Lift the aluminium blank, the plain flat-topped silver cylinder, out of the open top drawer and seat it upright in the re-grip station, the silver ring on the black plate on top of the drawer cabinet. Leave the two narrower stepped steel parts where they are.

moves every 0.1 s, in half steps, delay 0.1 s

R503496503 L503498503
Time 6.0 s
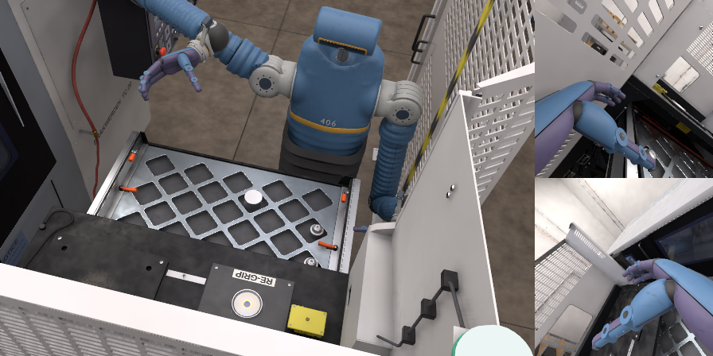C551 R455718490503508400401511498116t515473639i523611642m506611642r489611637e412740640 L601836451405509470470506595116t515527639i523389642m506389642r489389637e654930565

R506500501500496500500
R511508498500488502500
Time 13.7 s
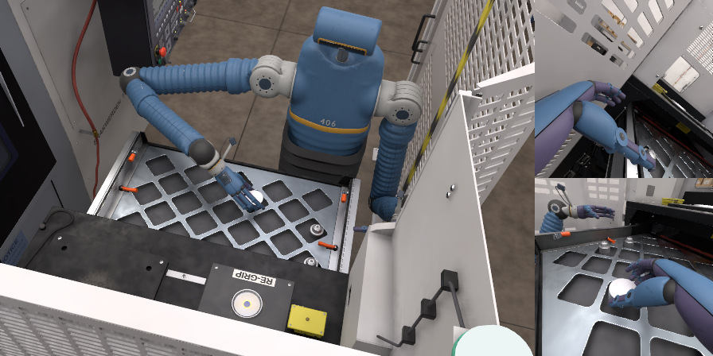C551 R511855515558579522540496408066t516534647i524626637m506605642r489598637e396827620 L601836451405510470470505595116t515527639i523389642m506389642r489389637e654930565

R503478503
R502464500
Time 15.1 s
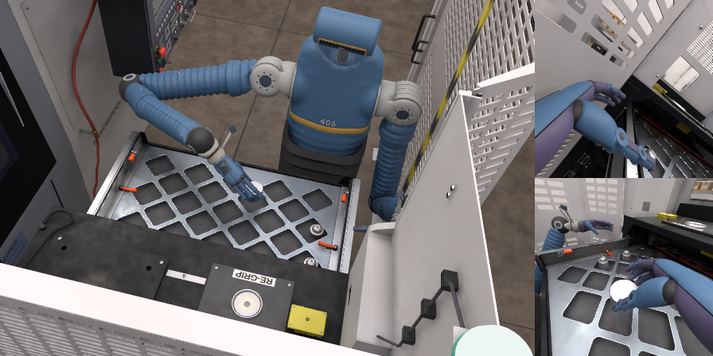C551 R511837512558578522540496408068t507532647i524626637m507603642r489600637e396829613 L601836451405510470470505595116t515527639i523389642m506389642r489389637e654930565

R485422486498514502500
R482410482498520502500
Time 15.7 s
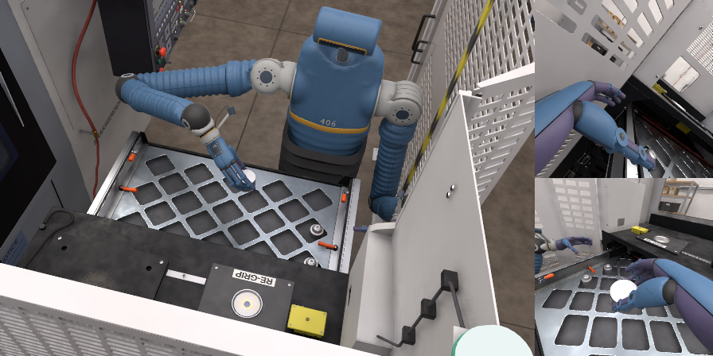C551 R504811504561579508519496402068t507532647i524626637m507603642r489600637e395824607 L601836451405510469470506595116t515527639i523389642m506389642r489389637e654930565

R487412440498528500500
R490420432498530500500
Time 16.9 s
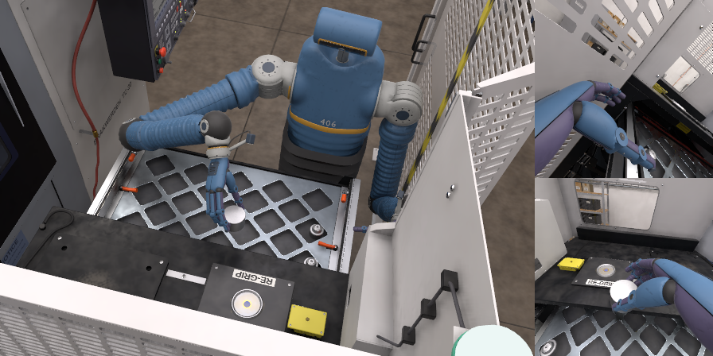C551 R502787445552579467450496413068t506532647i524626637m507603642r489600637e410822547 L601836451405510469470505595116t515527639i523389642m506389642r489389637e654930565

R516518399498536502500
R517520401498536502500
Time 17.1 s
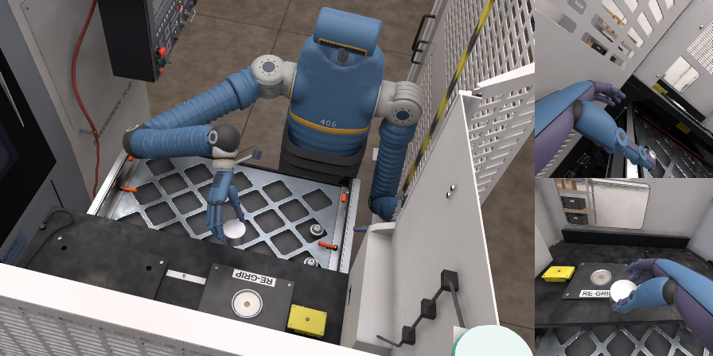C551 R503788434547579460439496421068t506532647i524626637m507603642r489600637e415821539 L601836451405510469470505595116t515527639i523389642m506389642r489389637e654930565

R518520408500536502500
R516518416500534502500
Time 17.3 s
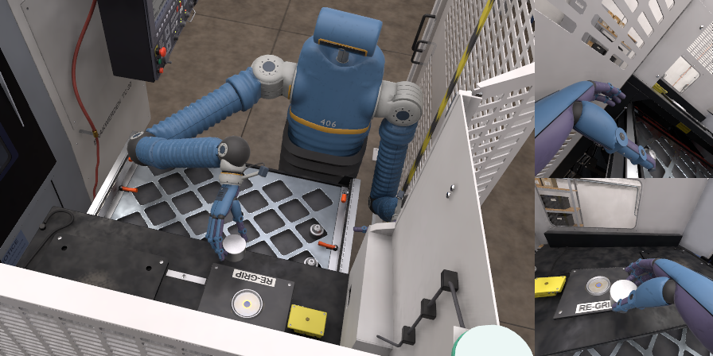C551 R504791423542579455430496429068t506532647i524626637m507603642r489600637e420821531 L601836451405510469470505595116t515527639i523389642m506389642r489389637e654930565

R515516430498528502500
R512516443498522502500
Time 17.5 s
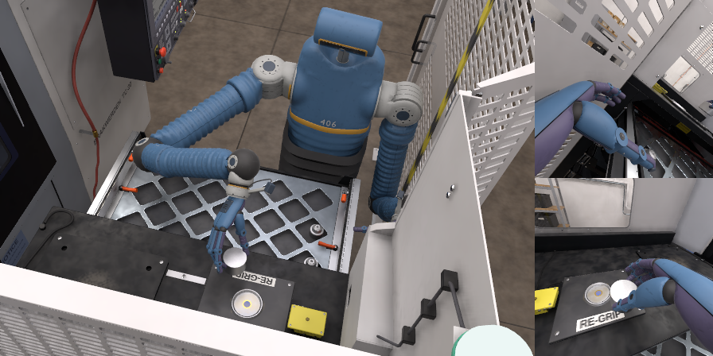C551 R506793414536579450422496438068t506532647i524626637m507603642r489600637e426820524 L601836451405510469470505595116t515527639i523389642m506389642r489389637e654930565

R509510459498516502500
R506506473500512500500e519494480
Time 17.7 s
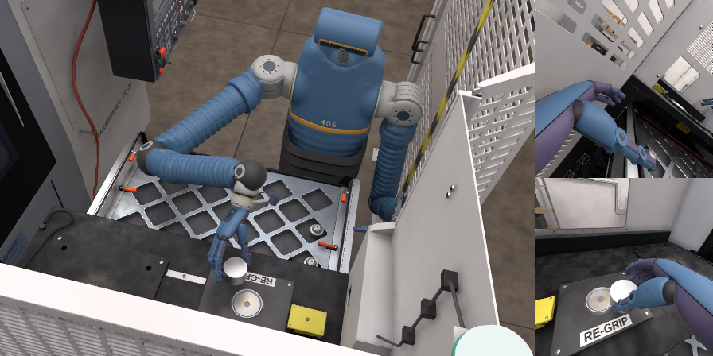C551 R507794408532579447417496444068t506532647i524626637m507603642r489600637e430819519 L601836451405510469470505595116t515527639i523389642m506389642r489389637e654930565

R505502487500508500500e508492490
hold
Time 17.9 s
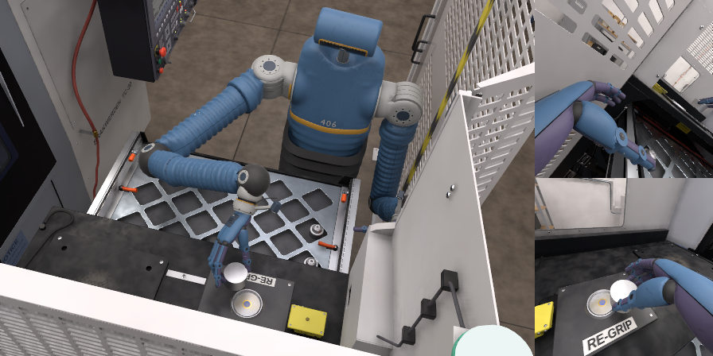C551 R507795405530579446415497447068t506532647i524626637m507603642r489600637e432819517 L601836451405510469470505595116t515527639i523389642m506389642r489389637e654930565

hold
hold
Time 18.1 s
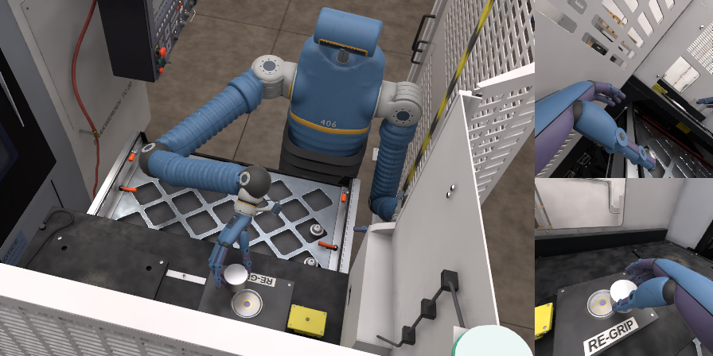C551 R507796405530579446415496448068t506532647i524626637m507603642r489600637e432818516 L601836451405510469470505595116t515527639i523389642m506389642r489389637e654930565

hold
R502494502500500502500
R507496495
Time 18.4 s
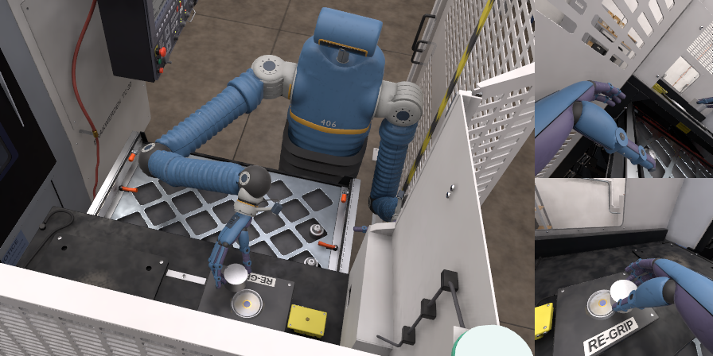C551 R507796405530579446415496447068t506532647i524626637m507603642r489600637e432818516 L601836451405510469470505595116t515527639i523389642m506389642r489389637e654930565

R514498485
R522502472502500500500
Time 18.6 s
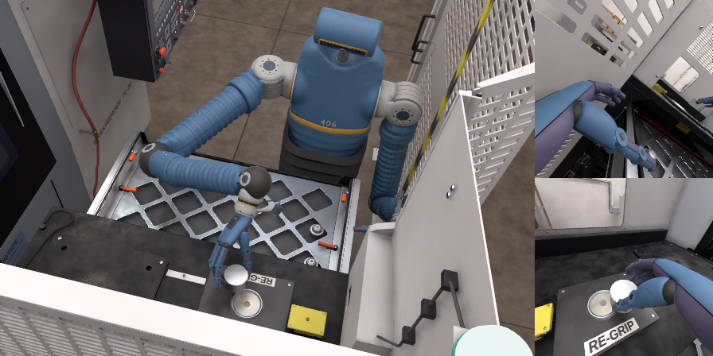C551 R508796404530579446415496447068t506532647i524626637m507603642r489600637e432818516 L601836451405510470470506595116t515527639i523389642m506389642r489389637e654930565

R529504463504500501500
R532510464
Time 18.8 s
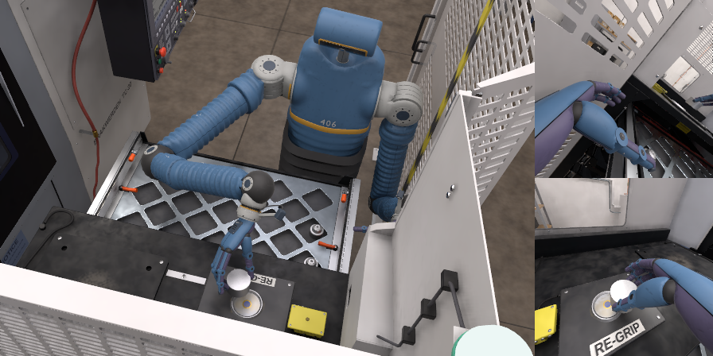C551 R510797400530579447415497447068t506532647i524626637m507603642r489600637e434818514 L601836451405510469470505595116t515527639i523389642m506389642r489389637e654930565

R527514469502500500500
R519518478502500500500
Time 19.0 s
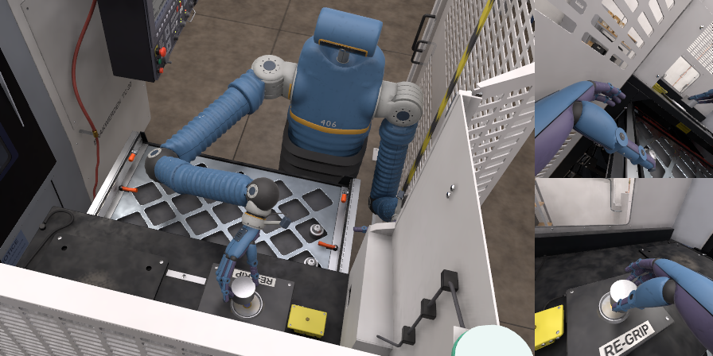C551 R513799396530580448415497447068t506532647i524626637m507603642r489600637e438817511 L601836451405510470470505595116t515527639i523389642m506389642r489389637e654930565

R511518488
R505520497
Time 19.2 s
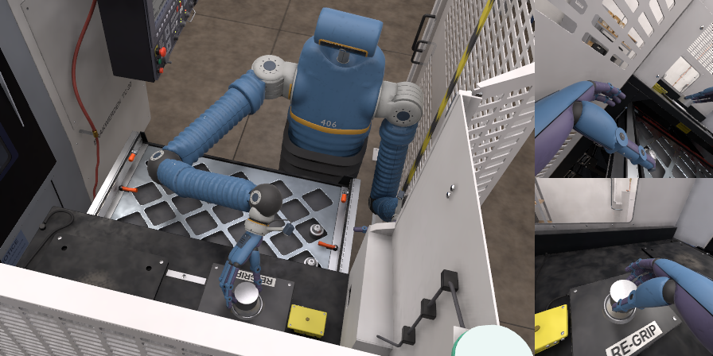C551 R514801393530581449415498447068t506532647i524626637m507603642r489600637e440818509 L601836451405510470470505595116t515527639i523389642m506389642r489389637e654930565

R504518501
R502514502
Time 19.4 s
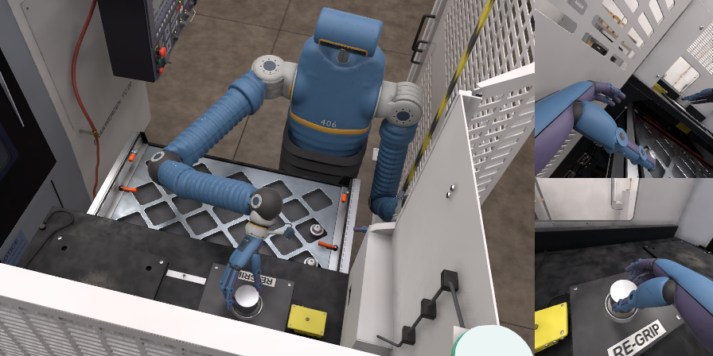C551 R515804393530581449415498447068t506532647i524626637m507603642r489600637e440819509 L601836451405510470470505595116t515527639i523389642m506389642r489389637e654930565

R502510502
R502504502
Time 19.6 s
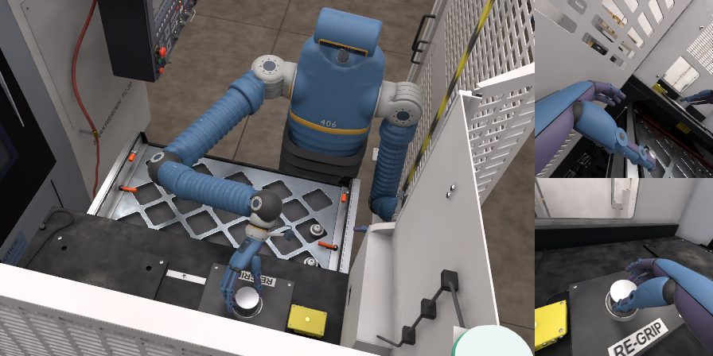C551 R515806393530580449415498447068t506532647i524626637m507603642r489600637e440820509 L601836451405510469470505595116t515527639i523389642m506389642r489389637e654930565

R502500502
R502500502
hold
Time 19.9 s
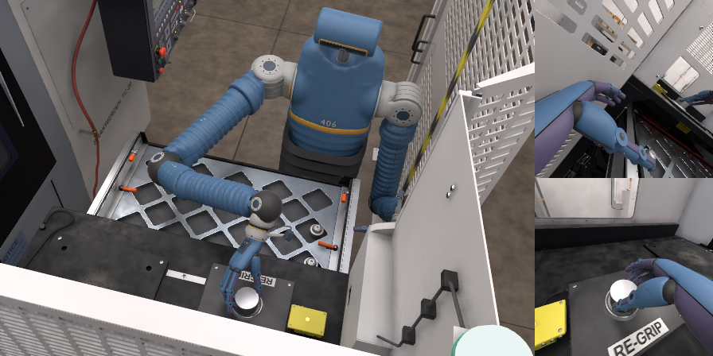C551 R515806393530580448415498447067t507532647i524626637m507604642r489600637e440820509 L601836451405510470470505595116t515527639i523389642m506389642r489389637e654930565

hold
Rt513478501i499485505m500510500r500511500
Rt513477501m499515499r500514498
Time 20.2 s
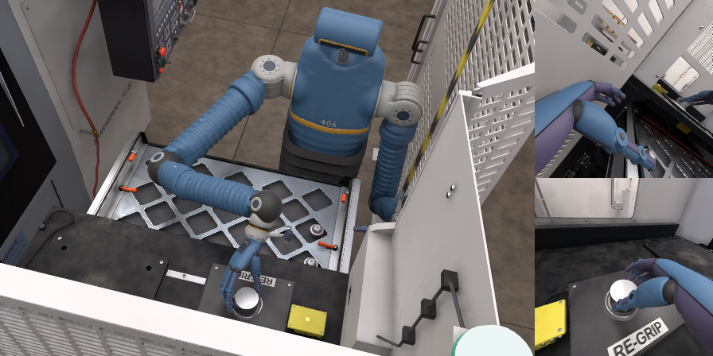C551 R515806393530580449415498447067t507532647i524626637m507604642r489600637e440820509 L601836451405510470470505595116t515527639i523389642m506389642r489389637e654930565

Rt513479501m499518497r501517497
R502498502500500500500t508475498m499507499r500510499
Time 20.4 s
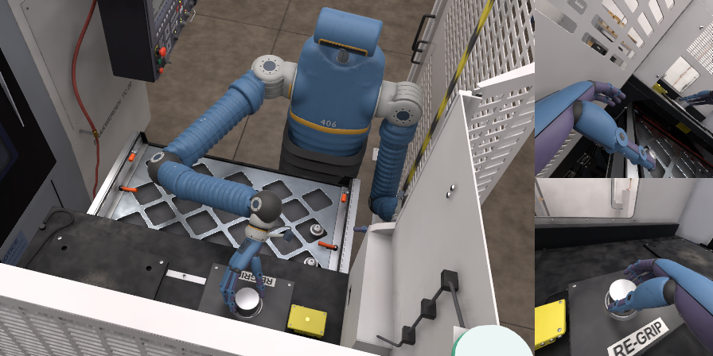C551 R515807393530581449415498447078t517520648i523614641m507611643r489607637e440821509 L601836451405510470470505595116t515527639i523389642m506389642r489389637e654930565

Rt499475496m500496500r500501501
Rt495475495m500491502r500496502
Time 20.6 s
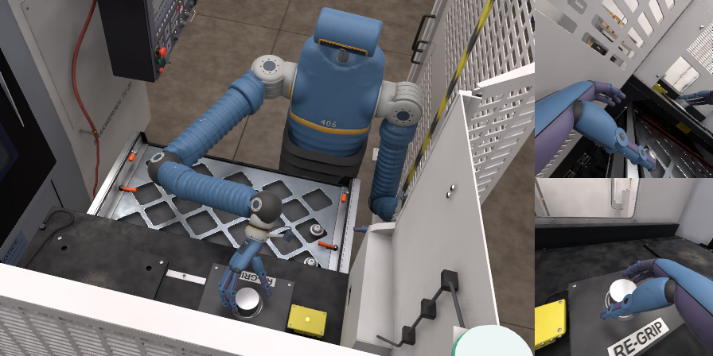C551 R515807393530581449415498447093t522508648i523611642m506620641r490616635e440821509 L601836451405510470470505595116t515527639i523389642m506389642r489389637e654930565

Rt493477493m500493501
Rt495485495
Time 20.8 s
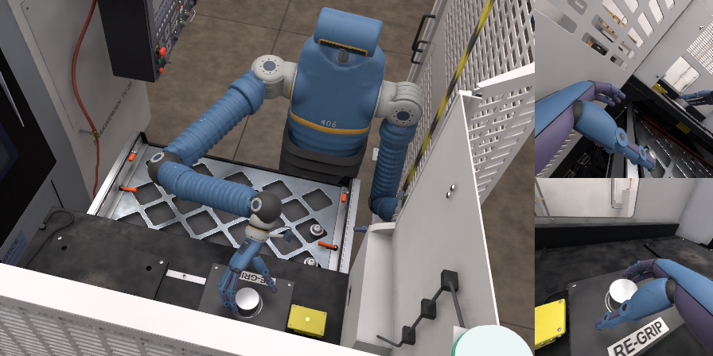C551 R515807393530581449415498447108t520489644i523611642m506614642r490614636e440821510 L601836451405510470470505595116t515527639i523389642m506389642r489389637e654930565

Rt498491497r500499501
Rt499496499
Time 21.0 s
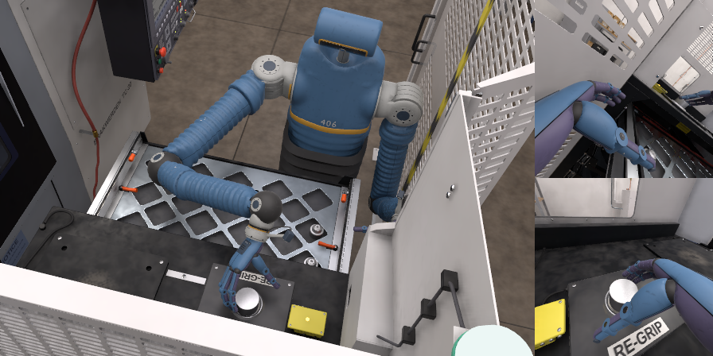C551 R515807393530581449415498447116t516477640i523611642m506611642r490613637e440821510 L601836451405510470470505595116t515527639i523389642m506389642r489389637e654930565

hold
hold
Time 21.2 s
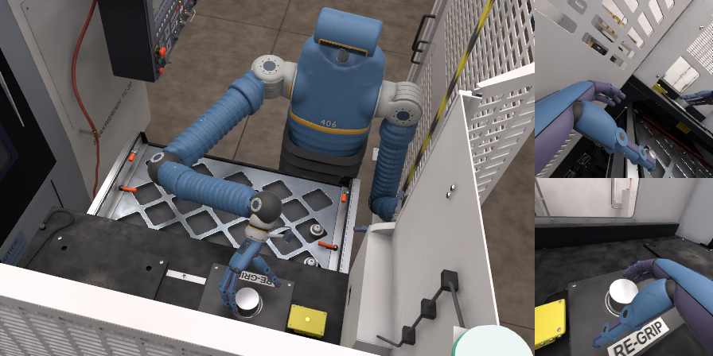C551 R515807393530581449415498447116t516474639i523611642m506611642r490612638e440821510 L601836451405510470470505595116t515527639i523389642m506389642r489389637e654930565

hold
hold
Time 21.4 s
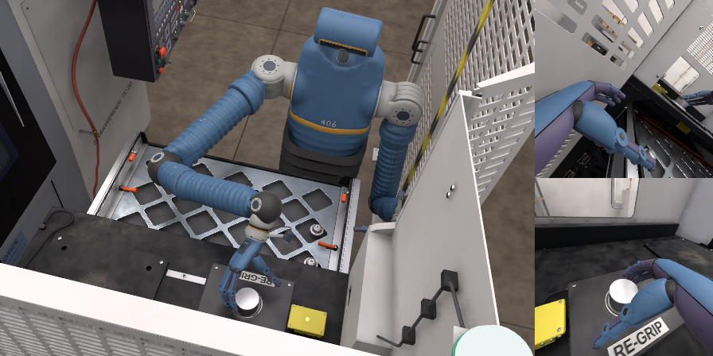C551 R515807393530581449415498447116t515474639i523611642m506611642r490612638e440821510 L601836451405510470470505595116t515527639i523389642m506389642r489389637e654930565

Rt500499500
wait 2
R500486502
